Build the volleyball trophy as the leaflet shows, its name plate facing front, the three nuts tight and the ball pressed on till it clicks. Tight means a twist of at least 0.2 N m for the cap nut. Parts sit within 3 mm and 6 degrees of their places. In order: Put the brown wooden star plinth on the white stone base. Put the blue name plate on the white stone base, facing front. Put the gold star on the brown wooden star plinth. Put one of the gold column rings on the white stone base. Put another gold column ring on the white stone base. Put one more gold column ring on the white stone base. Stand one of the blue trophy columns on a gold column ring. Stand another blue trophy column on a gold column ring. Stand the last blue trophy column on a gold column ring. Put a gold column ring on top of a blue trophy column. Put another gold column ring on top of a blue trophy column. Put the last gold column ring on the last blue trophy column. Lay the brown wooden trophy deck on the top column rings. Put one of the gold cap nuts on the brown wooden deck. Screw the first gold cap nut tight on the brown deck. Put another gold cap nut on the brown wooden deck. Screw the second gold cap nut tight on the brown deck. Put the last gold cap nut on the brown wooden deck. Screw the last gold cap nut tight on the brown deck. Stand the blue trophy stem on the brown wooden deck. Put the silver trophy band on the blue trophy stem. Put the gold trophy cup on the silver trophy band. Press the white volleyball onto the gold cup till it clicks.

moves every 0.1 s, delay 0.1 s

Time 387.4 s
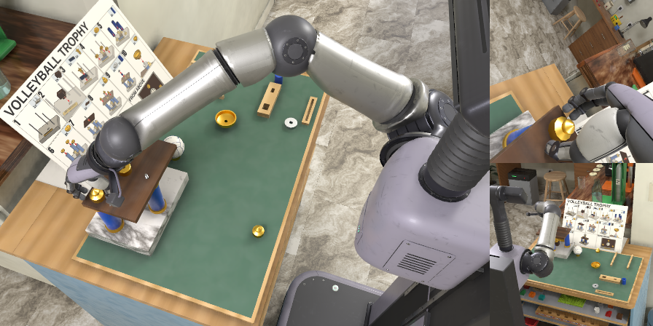C556 R427671353500600501400499505038t513514604i520564605m505565605r492534555e516604380

R501500499500478500500
R501500498500478500500e498519524
R501499498500478500500
R501499500500478500500
R501499501500478500500
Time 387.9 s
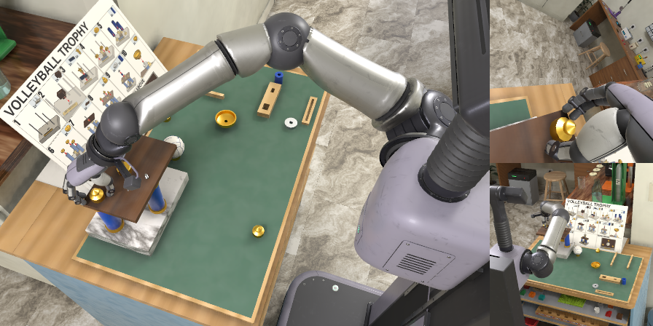C556 R427671353500600500404500472038t513514604i520564605m505565605r492534555e516611390

R501500501500479500500
R500500500500481500500
R500499499500485500500
R501499499500490500500
R501499499500494500500
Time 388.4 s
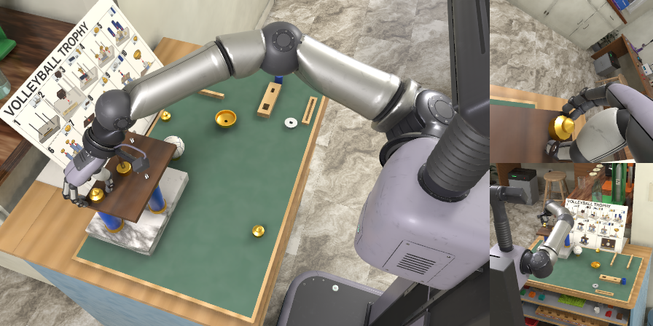C556 R427671353500600500414500449038t513514604i520564605m505565605r492534555e515617393

hold
hold
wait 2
Rt500505500i500495500m500496500
hold
Ri500495500m500496500
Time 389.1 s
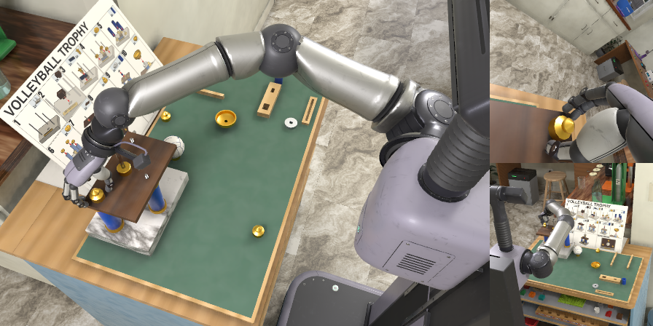C556 R427671353500600500416500446037t513515604i520564605m505564605r492534555e514619393

Rt500504500i500495500m500496500
Ri500495500m500496500
Rt500503500i500495500m500496500
Rt500499500i500495500m500496500
Ri500495500m500496500
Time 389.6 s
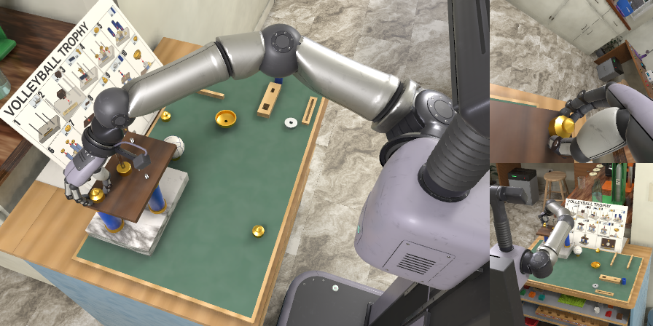C556 R427671353500600500416500446023t513520604i520555606m505556605r492534555e514619393

Ri499500500m500496500
Rm500496500
Rm500495500
Rt500506499i500495499m500498499
Rt501512498i499492498m500496498r500500498
Rt501517496i499489497m500493496
Rt502517496r500500498
Rt502517495i499489496m499492496r500500498
Ri498489497m499492497r500500498
Rt502517495r500500498
Rr500500498
